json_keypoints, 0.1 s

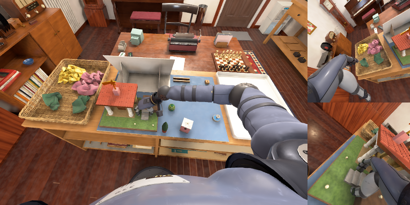R 483 -32 57, 1 1 -100, 27 96 1, 55, tips 15 12 124, 24 82 126, 6 82 126, -10 41 65, -21 39 59. L 398 463 464, 0 0 -100, -100 0 0, 96, tips 15 12 123, 21 -106 124, 4 -106 125, -13 -107 122, -28 -104 102. Base. Head -11 56. Camera 120 -14 713, 55 -11 -83, -20 -98 0
{"right": {"points": [482.6, -33.6, 176.6, 472.8, -68.5, 56.2, 493.6, 4.0, 57.1], "thumb": [15.0, 11.6, 124.4], "index": [23.5, 82.2, 125.8], "middle": [6.4, 81.9, 125.7], "ring": [-9.9, 40.6, 65.4], "little": [-21.2, 38.9, 59.1]}, "left": {"points": [397.8, 463.0, 584.3, 339.7, 462.9, 464.3, 455.7, 462.8, 464.2], "thumb": [15.0, 12.0, 123.1], "index": [21.1, -105.6, 124.2], "middle": [4.0, -106.2, 125.3], "ring": [-12.6, -106.9, 121.5], "little": [-28.1, -104.4, 102.2]}, "base": [0.0, 0.0, 0.000], "head": [-0.200, 0.979]}

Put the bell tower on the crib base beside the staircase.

{"right": {"points": [478.8, -32.7, 182.5, 469.0, -67.7, 62.0, 489.8, 5.0, 63.0], "thumb": [15.0, 11.7, 124.5], "index": [23.5, 82.4, 125.8], "middle": [6.4, 82.1, 125.6], "ring": [-9.9, 39.8, 65.6], "little": [-21.3, 39.1, 58.9]}, "left": {"points": [397.8, 462.9, 584.3, 339.8, 462.8, 464.3, 455.8, 462.7, 464.3]}}
